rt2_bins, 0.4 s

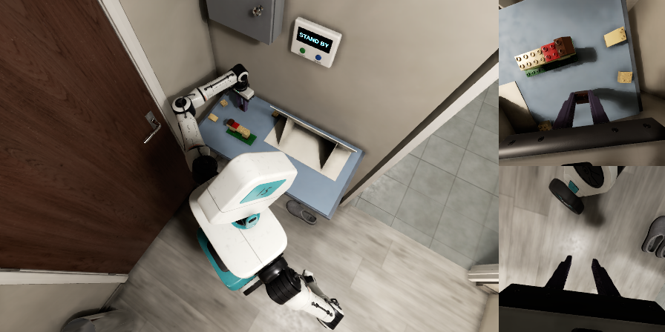R 190 -340 440, 0 0 -100, 87 50 0, 50. L 427 558 942, 0 1 -100, -23 97 1, 31. Base. Camera -14 -182 2128, 21 34 -92, 82 -57 -2

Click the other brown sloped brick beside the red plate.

0 128 128 128 128 128 128 155 120 112 136 127 128 73 254 128 128 128
